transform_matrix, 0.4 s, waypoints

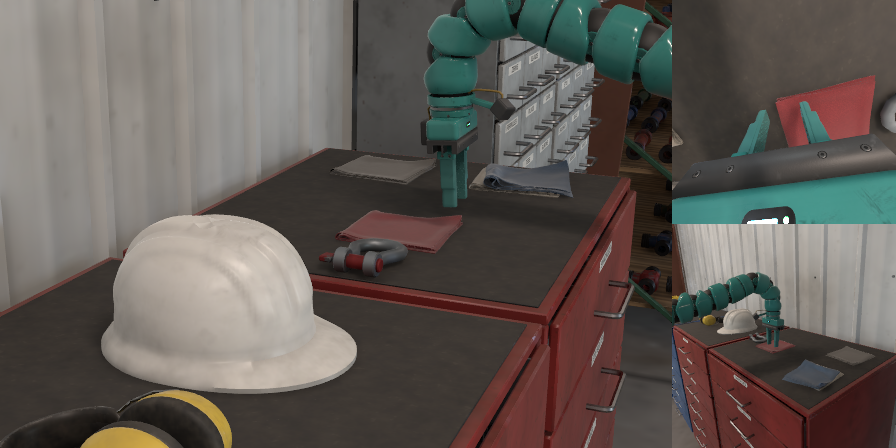R 340 -741 49, -5 6 -100, 70 71 0, 44. Camera 1074 579 458, -36 -89 -29, -93 38 1
matrix: -0.710 0.702 -0.055 0.340 0.700 0.712 0.058 -0.741 0.080 0.003 -0.997 0.049; gripper: 0.044

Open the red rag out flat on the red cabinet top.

matrix: -0.728 0.685 -0.013 0.338 0.685 0.728 0.011 -0.746 0.017 -0.001 -1.000 0.020
